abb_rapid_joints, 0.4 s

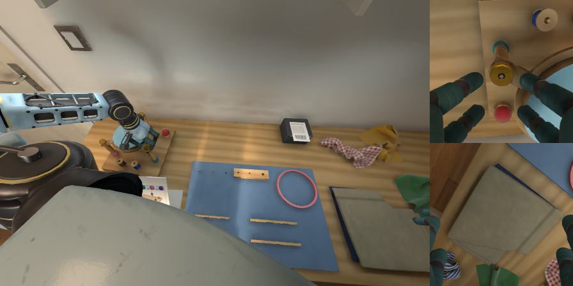R joints 57 95 -60 113 91 -86 -41, 378 -440 282, 0 0 -100, 50 87 0, 112, tips 19 -66 131, 19 66 131, -19 66 131, -19 -66 131. L joints 69 107 -100 125 73 -58 -51, 295 446 159, 8 3 -100, -29 96 0, 34, tips 18 25 131, 19 -25 131, -19 -25 131, -19 25 131. Torso joints 805. Base. Head 29 57. Camera 113 33 711, 47 26 -84, 48 -88 0
T_ROB_R: MoveAbsJ [57.1,94.7,-60.4,112.9,91.2,-85.7,-41.4], vmax, fine, tool0;
T_ROB_R: g_MoveTo 111.7;
T_ROB_R: Set_thumb [18.6,-65.9,131.1];
T_ROB_R: Set_index [18.6,65.7,131.2];
T_ROB_R: Set_middle [-18.6,65.7,131.2];
T_ROB_R: Set_ring [-18.6,-65.7,131.2];
T_ROB_L: MoveAbsJ [68.5,107.0,-99.7,124.6,73.4,-58.2,-50.7], vmax, fine, tool0;
T_ROB_L: g_MoveTo 33.7;
T_ROB_L: Set_thumb [18.2,25.0,131.4];
T_ROB_L: Set_index [18.6,-24.9,131.4];
T_ROB_L: Set_middle [-18.6,-25.1,130.9];
T_ROB_L: Set_ring [-18.6,24.6,130.6];
Set_torso [804.7];
Set_base [0.0,0.0,0.0];
Set_head [28.6,57.3];

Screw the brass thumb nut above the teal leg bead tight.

T_ROB_R: MoveAbsJ [56.8,94.6,-60.7,112.8,91.0,-85.2,-41.4], vmax, fine, tool0;
T_ROB_L: MoveAbsJ [70.0,106.9,-101.4,124.1,78.0,-56.7,-102.5], vmax, fine, tool0;
T_ROB_L: Set_thumb [18.2,24.9,131.5];
T_ROB_L: Set_index [18.6,-25.5,131.0];
T_ROB_L: Set_middle [-18.6,-25.2,130.9];
T_ROB_L: Set_ring [-18.6,24.5,130.3];
Set_torso [808.2];
Set_base [0.0,-0.1,0.0];
Set_head [28.6,57.2];
